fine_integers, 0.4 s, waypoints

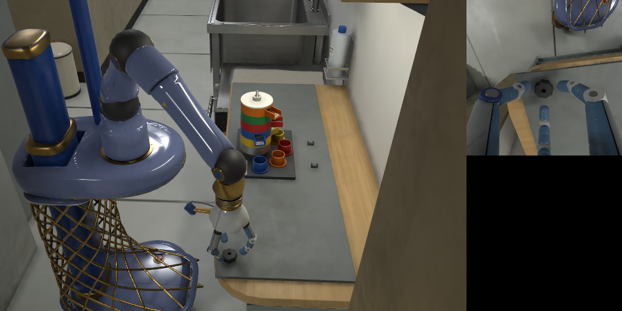R 395 -370 909, 0 0 -100, 60 80 0, 50, tips 0 -33 147, 28 16 147, -28 17 147. Base. Camera 437 -1105 1742, -4 80 -60, 100 5 0
39451,-37021,90921,-9934,-29774,-59,4985,0,-3306,14665,2842,1625,14703,-2847,1662,14717,0,0,0

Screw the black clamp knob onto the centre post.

39462,-37134,90798,-9957,-29805,20,4995,0,-3315,14664,2845,1634,14697,-2852,1675,14711,1,-4,0
